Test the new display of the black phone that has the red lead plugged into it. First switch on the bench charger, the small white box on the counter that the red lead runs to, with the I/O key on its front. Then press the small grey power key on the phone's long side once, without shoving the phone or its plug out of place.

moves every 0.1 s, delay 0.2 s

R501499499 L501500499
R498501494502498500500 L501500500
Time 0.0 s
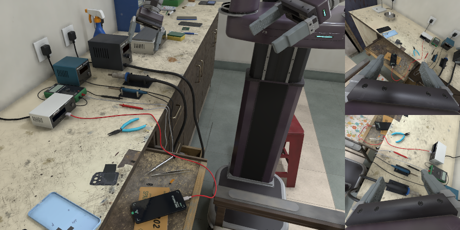C535 R470587489476580445411459479094e505476509 L551548397418555483476494597094e625458433

R494503485504496499489
R489506477507495498500
R486509471510494497480
R482512467512494498500
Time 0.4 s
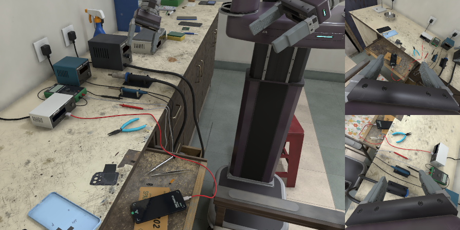C535 R466589482481584450412462471068e502476503 L551548398418555482476495597094e625458433

R478514464515496499481
R477515464517498500500
R477516466518500501481
R475517469517503504500
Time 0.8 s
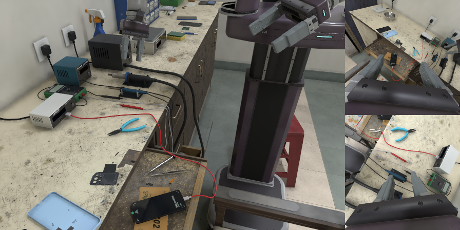C535 R458595468485593466413471460044e494478485 L551548397418555482476495597094e625458433

R472518470515505507484
R470518472512507510500
R468519474509509513492
R467520477505510514500
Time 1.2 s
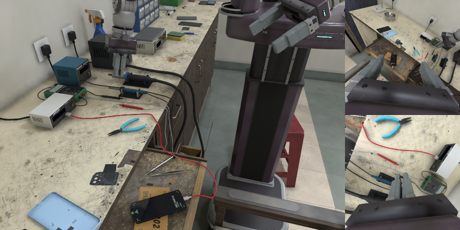C535 R447603455476596488413473460008e489484467 L551548397418555482475495597094e625458433

R468519480500510515500
R468519484496509515500
R469519488494509515500
R472518492493507513500
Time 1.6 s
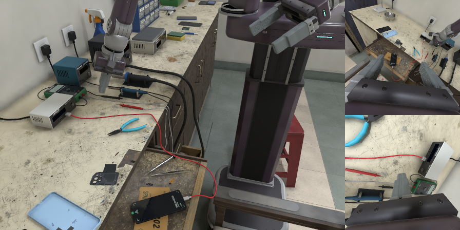C535 R433613445456590494415457471000e494502460 L551549397418555483476494597094e625458433

R474516497493505512500
R478513500494504510500
R482510502496502508500
R487507503497501506500
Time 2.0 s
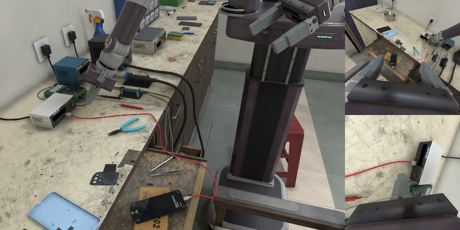C535 R422620442442581491420442483000e499521461 L551549397418555483476494597094e625458433

R491505503498501505500
R495502503
R499501502499500502500
hold
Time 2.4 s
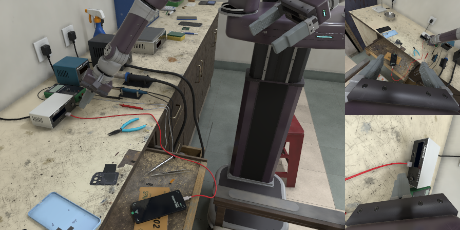C535 R417623443437577489424437486000e501530463 L551548397418555483476494597094e625458433

R501499501
hold
hold
R501498501
R502497501
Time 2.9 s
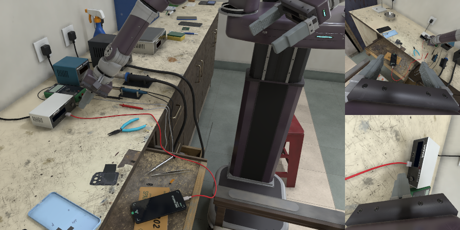C535 R417623443437577489425436486000e502531463 L551549397418555483476494597094e625458433

hold
hold
hold
R500500501
R498501502
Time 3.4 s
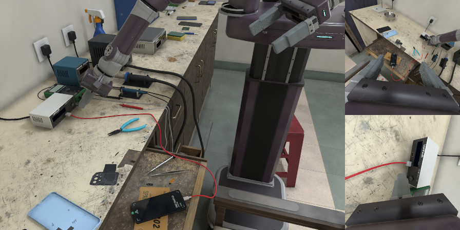C535 R417623443437577489425436486000e502531464 L551548397418555483476494597094e625458433

R497501502
R496501502
R496501502
R497501502
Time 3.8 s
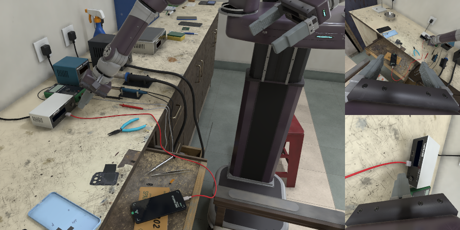C535 R415624444437577489425436486000e501532464 L551548397418555483476494597094e625458433

R496500501
R496500501
R496500502
R497500502
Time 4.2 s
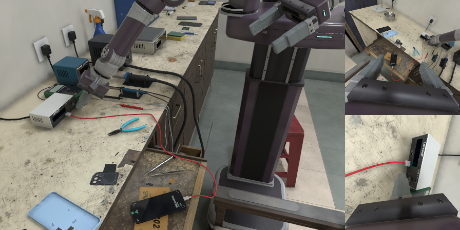C535 R413625444437577489425436486000e499533464 L551548397418555483476494597094e625458433

R496500502
R496499502
R497499502
R498498502
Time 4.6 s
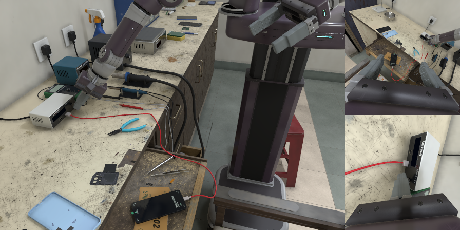C535 R411626445437577489425436486000e497533464 L551548397418555483476494597094e625458433

R499498501
R499498501
R499499501
R501499501
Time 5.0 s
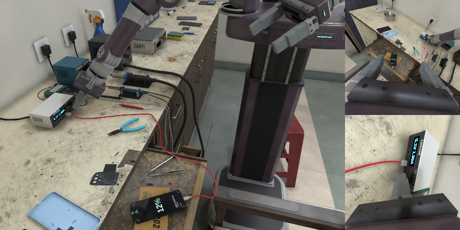C535 R410625445437577489425436486000e496533464 L551548397418555483476494597094e625458433

hold
R501499500
hold
hold
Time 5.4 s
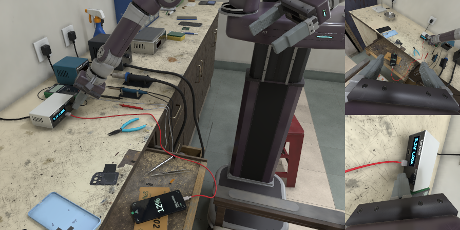C535 R410625445437577489425436486000e496534464 L551549397418555483476494597094e625458433

hold
hold
R505498499
R509498498
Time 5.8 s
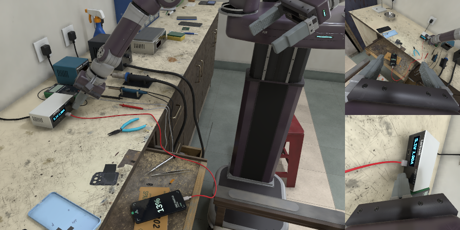C535 R410625445437577489425436486000e496534464 L551548397418555483476494597094e625458433

R513496497
R515494497
R510495498
hold
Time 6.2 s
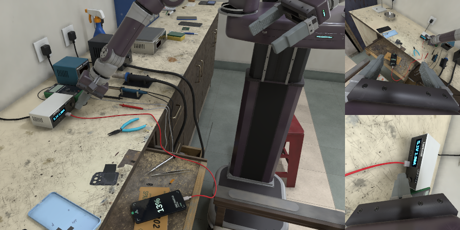C535 R415624444437576489425436486000e500532464 L551549397418555483476494597094e625458433

hold
R501499501
hold
R503497500
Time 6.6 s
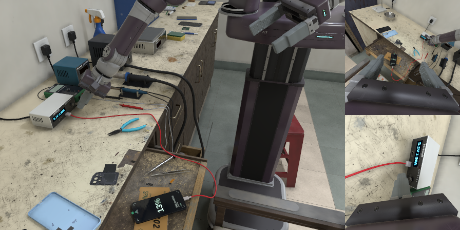C535 R415624444437577489425436486000e501532464 L551549397418555483476494597094e625458433

R511494498 L503499500
R519490495 L503499498500499500500
R527486491501499500500 L504499496
R532485488502498500500e519478495 L506499494500498500500e500501499
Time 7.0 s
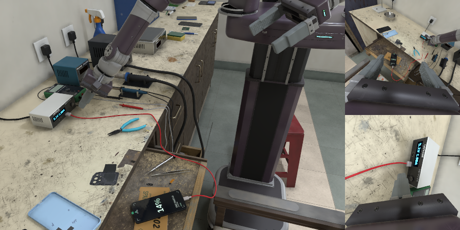C535 R419622443437576489425436486000e504530463 L551548397419555482475494597094e625458433

R534486486504495500500e513473492 L506499493e501501500
R534488485506491501500 L506499493500498500500
R534489484507489501500 L506499493500497500500
R535490482508488501500 L507499491500496500500
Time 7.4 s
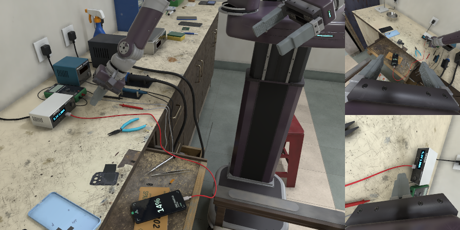C535 R433616437437576488427436477000e511519461 L553549394419555481473494596094e626458432

R537490481509486501500 L509499489500496500500
R537491481510484501500 L511499487500495501500
R534493481511484502500 L512499486499495501500
R532495482511485502500 L512499486499495500500
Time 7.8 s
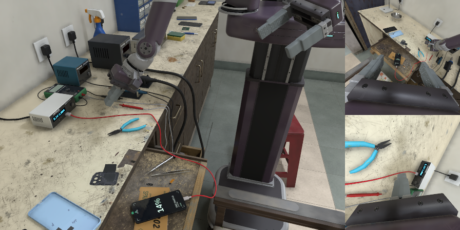C535 R448612429438577486435439455000e516509456 L556549389420555476467494594094e627458431

R531496482510485501514 L512499486500495499500
R531497482510484501506 L512499486500495500500
R529497482511484501510 L513499486500495500500
R528498483511485501500 L513499486500495500500
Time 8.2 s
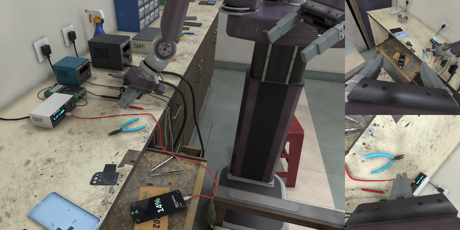C535 R461611422439577484449446433002e521504450 L561548383422555470461494592094e629458430

R529500482510484502510 L513499486500495500500
R528502482510484502500 L513500488500495500500
R527502482510484502510 L513499489499495500500
R528503482510485501500 L512499490499495500500
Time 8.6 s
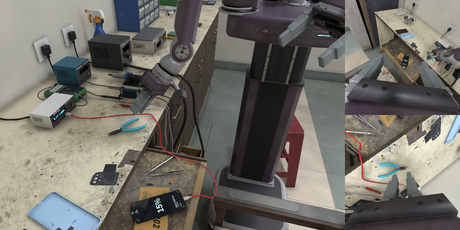C535 R473611414440578482468456416023e525502444 L566549377424555465454494589094e630458429

R527504481510485501512 L511499491500496500500
R527507480511485501500 L509499492500497500500
R526509479510485502512 L508499493500497500500
R526511478510484502500 L507500495
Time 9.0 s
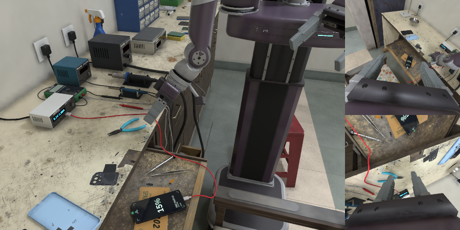C535 R486614404442580482492472404057e529502435 L571548372427555460449494586094e632458428

R525514478510484501513 L506500497500498500500
R525518476510485501500
R523523475510485501517 L502499500
R520530474510485501500 L501499501
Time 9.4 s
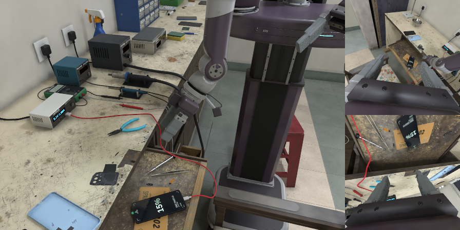C535 R497621394444581482514487402084e535507425 L573549371428555458447494584094e632458428

R515536474508486501507e506533469
R509539476506489501500
R503540481504493500500 L500499501
R498536485
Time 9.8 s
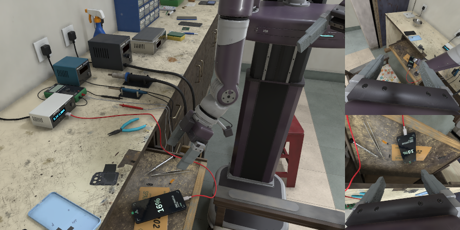C535 R502635385445582482530499405094e538521413 L573549370428555458447494584094e632458428

R494531490
R492526493
R492522495
R493517497
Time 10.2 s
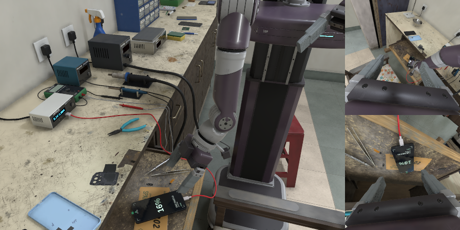C535 R500650379446582482533501405094e537536410 L573549371428555458447494585094e632458428

R495511499
R497504500
hold
hold
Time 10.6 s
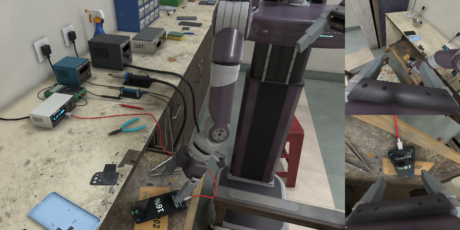C535 R498655378446582482533500406094e535543411 L573549370428555458447494585094e632458428

hold
hold
hold
L501499502
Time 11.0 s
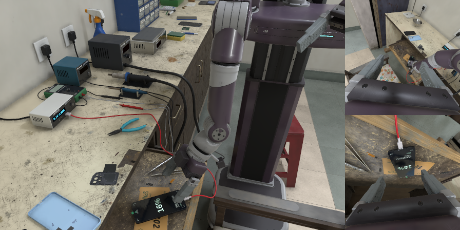C535 R498655378446582481533500406094e535542411 L573549371428555458447494585094e632458428

hold
hold
hold
R494502497
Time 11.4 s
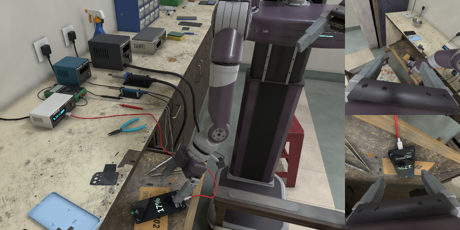C535 R498655378446582481533500406094e535542411 L573549371428555458447494585094e632458428

R487506494
R483509493
R481511493499500501500
R481513492
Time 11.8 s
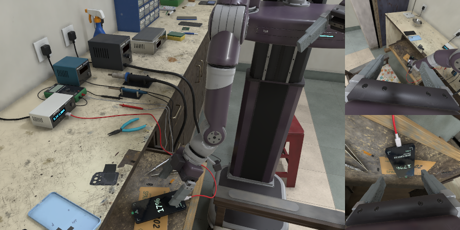C535 R493658376446582482533500405094e532546411 L573549371428555458447494585094e632458428

R483514493
R486514494
R489513496 L501499501
R493512497
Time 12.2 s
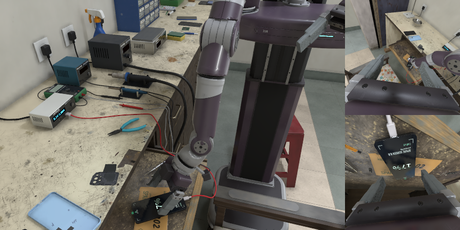C535 R486664373445582481532500405094e529555413 L573548371428555458447494585094e632458428

R495510498
R497508499
R498505499
R500503500
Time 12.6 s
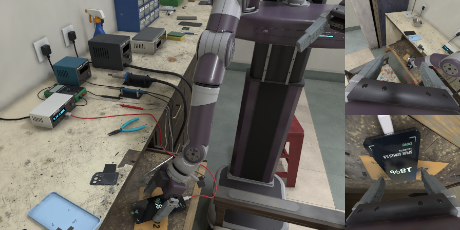C535 R483669371445582481533500405094e528562415 L573548371428555458447494585094e632458428

R501500501500500500500
hold
L501499501
R500499500500500500497
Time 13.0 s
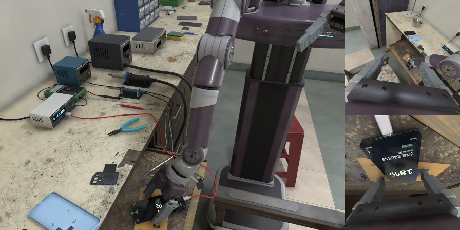C535 R483670371446582481532500405094e528563415 L573548371428555458447494585094e632458428

hold
R501499501500500500497
R501499502
R501499501500500500497
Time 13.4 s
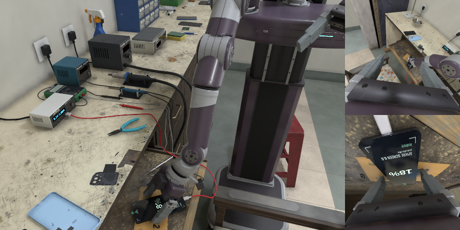C535 R483670371446582481533500405088e528563415 L573548371428555458447494585094e632458428

hold
R501499501500500500497
hold
R500499501500500500497
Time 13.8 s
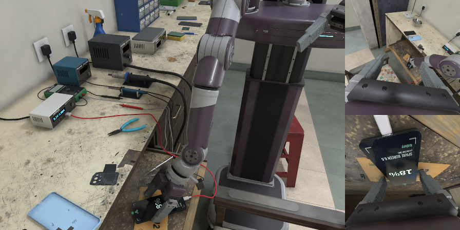C535 R483670371446582481533500405082e528563415 L573548371428555458447494585094e632458428

hold
R501499501500500500497
hold
R501499501500500500497
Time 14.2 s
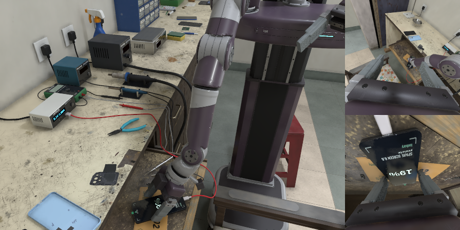C535 R483670371446582481533500405076e528563415 L573548371428555458447494585094e632458428

hold
R500499501500500500497
hold
hold
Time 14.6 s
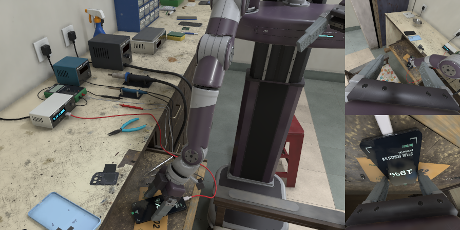C535 R483670371446582481533500405075e528563415 L573548371428555458447494585094e632458428

hold
R501498501500500500519
hold
hold
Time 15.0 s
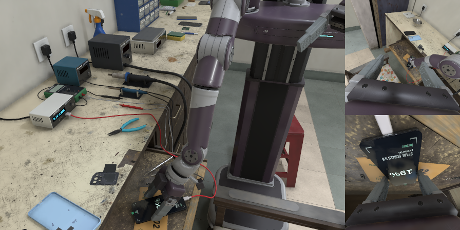C535 R483670371446582481533500405075e528563415 L573548371428555458447494585094e632458428

R500499501
hold
hold
hold
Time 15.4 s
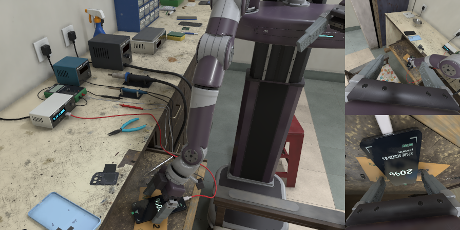C535 R483670371446582481533500405094e528563415 L573548371428555458447494585094e632458428

R501492501
R503484502
R505476502
R508472503
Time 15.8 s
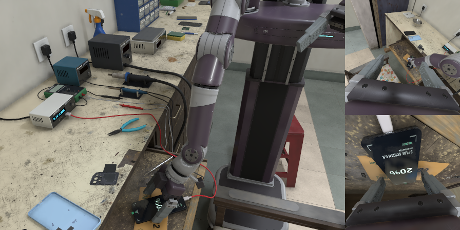C535 R483667371446582481533500405094e528559414 L573548371428555458447494585094e632458428

R512468505
R516467507500501501500
R518469507
R518473507
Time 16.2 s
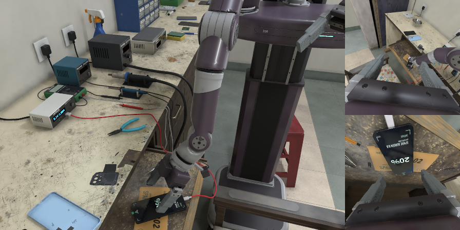C535 R489653373445582481533499405094e529544411 L573548371428555458447494585094e632458428

R516478507
R514482506
R512486505
R509490504
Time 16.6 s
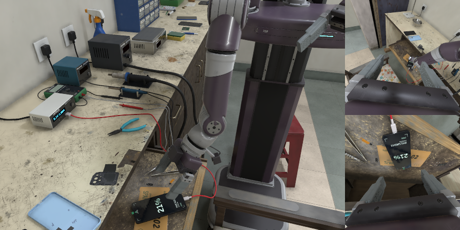C535 R495644375445581481532499405094e533533409 L573548371428555458447494585094e632458428

R505494503
hold
hold
hold
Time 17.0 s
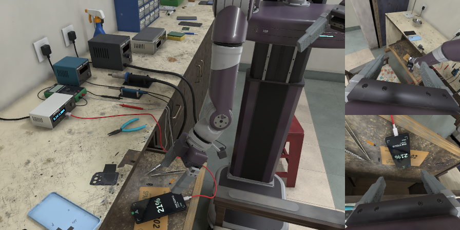C535 R497642376445582481532500405094e535530409 L573548371428555458447494585094e632458428

hold
hold
hold
hold
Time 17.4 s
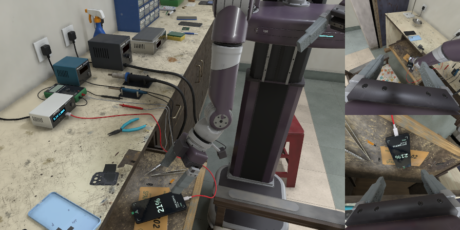C535 R497642376445582481532500405094e535530409 L573548371428555458447494585094e632458428

hold
hold
hold
hold
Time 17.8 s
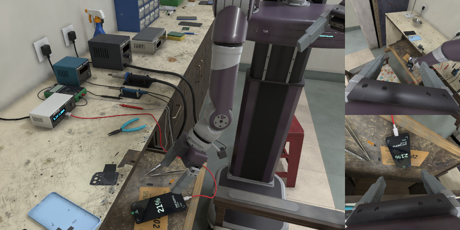C535 R497642376445582481532500405094e535530409 L573548371428555458447494585094e632458428

hold
hold
hold
hold
